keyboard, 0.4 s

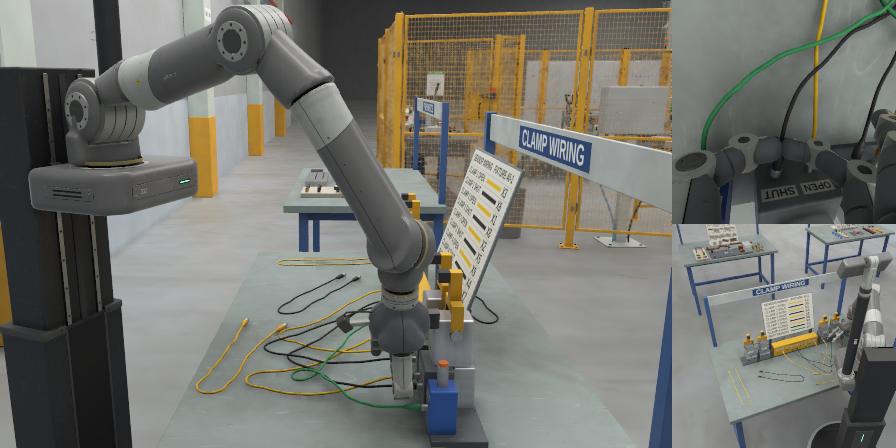R 109 509 984, 3 97 26, -2 -25 97, 0, tips 0 -14 158, 30 100 174, 0 6 160, -30 106 172. Base. Camera 1409, 0 22 97, 100 0 0

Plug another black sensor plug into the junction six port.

> d3 r2 s2 e1
